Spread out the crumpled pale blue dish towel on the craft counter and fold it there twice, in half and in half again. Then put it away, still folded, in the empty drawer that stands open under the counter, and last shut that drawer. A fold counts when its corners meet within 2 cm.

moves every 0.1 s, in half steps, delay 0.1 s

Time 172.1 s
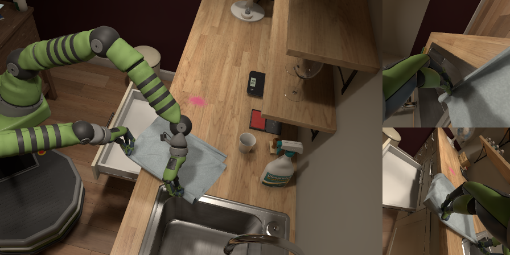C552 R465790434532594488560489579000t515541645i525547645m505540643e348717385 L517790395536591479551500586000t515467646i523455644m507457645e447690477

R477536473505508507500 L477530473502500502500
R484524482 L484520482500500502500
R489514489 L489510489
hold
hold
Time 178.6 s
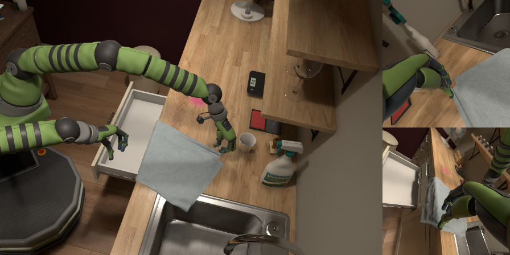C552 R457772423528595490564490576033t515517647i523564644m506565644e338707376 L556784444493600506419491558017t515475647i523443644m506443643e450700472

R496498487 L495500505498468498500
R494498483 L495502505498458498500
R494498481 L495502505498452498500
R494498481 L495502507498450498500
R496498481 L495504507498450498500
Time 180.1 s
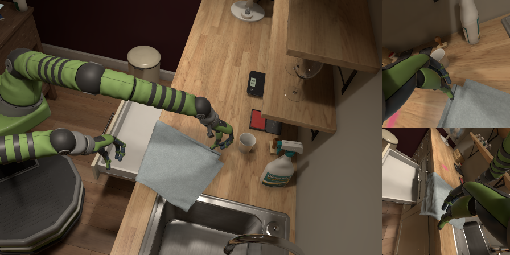C552 R456772412528595490564489576033t515517647i523564644m506565644e335709371 L555788447495600495405494471024t515478647i523440644m506439643e440703447

R496498481 L495502507498448498500
R496498481 L495502507498450498500
R494498481 L493504505498450498500
R495498479 L493504505498450498500
R495498479 L493504505498450498500
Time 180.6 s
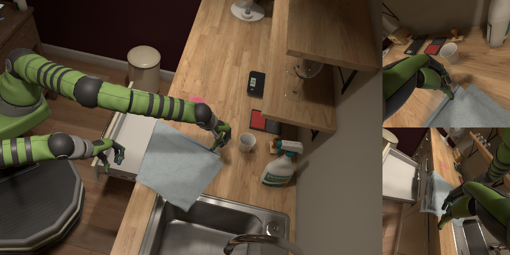C552 R456772408528596490564489576033t515517647i523564644m506565644e334710369 L554789448498600492420494440024t515478647i523440644m506439643e439711440

R495498479 L493504507498450498500
R496498481 L493504507498452500500
R496496481 L493502507500454500500
R496496485 L493502505500462500500
R495496489 L496500503500472498500
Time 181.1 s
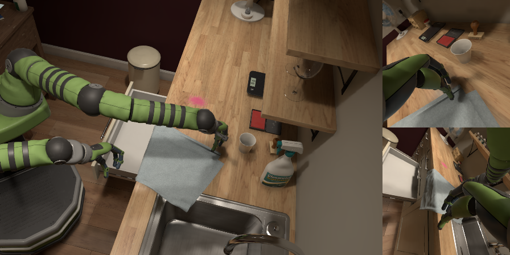C552 R455772404528595490564489576033t515517647i523564644m506565644e333711368 L554790449502600491443494418024t515478647i523440644m506439643e441719439

hold
R496498498
hold
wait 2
L500504502
L504514502500498502500
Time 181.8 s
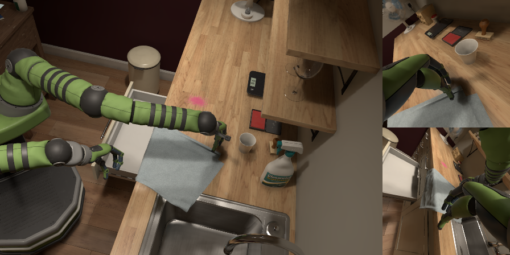C552 R455772403528595490564489576033t515517647i523564644m506565644e333712367 L554790449503600491451494413024t515478647i523440644m506439643e442722439

L506528503e514536516
L506536501e516540516
L502534500e511536507
L500524500
hold
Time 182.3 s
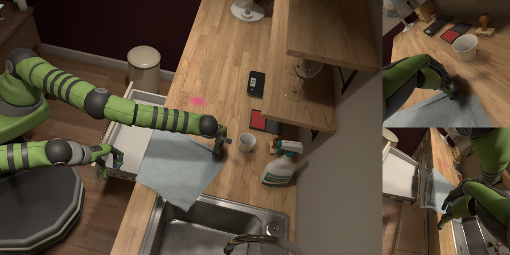C552 R455772403528595490564490576033t515517647i523564644m506565644e333712367 L555796449502600492452494412024t515478647i523440644m506439643e444727441

Lt500497500i500503500m500502500
L496500499t500495500i500505500m500505500
hold
L494500497t500495500i500505500m500505500
L495500495t500495500i500505500m500505500
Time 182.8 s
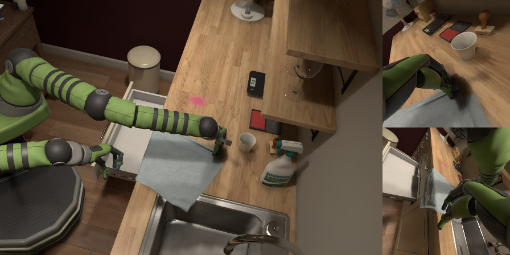C552 R455772403528595490564489576033t515517647i523564644m506565644e333712367 L555797449502600491452494412017t515476646i523444644m506443643e445728441

L493500495t500495500i500505500m500505500
L493500495t500495500i500505500m500505500
L493500495t500495500i500505500m500505500
L493500495t500495500i500505500m500505500
Li500505500m500505500
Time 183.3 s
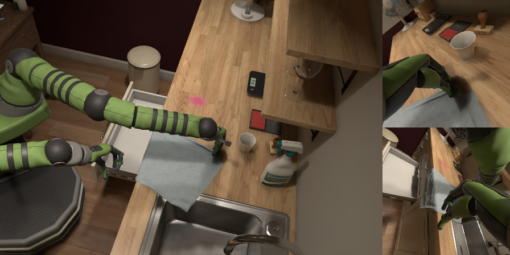C552 R455772403528595490564489576033t515517647i523564644m506565644e333712367 L555797448503600491452493412006t515471646i523451644m506450644e444728441

Lt500495500i500505500m500505500
L496500499i500506500m500506500
Lt500496499
Lt500499500i499502499m500501499
Lt501493500i498505497m499503498
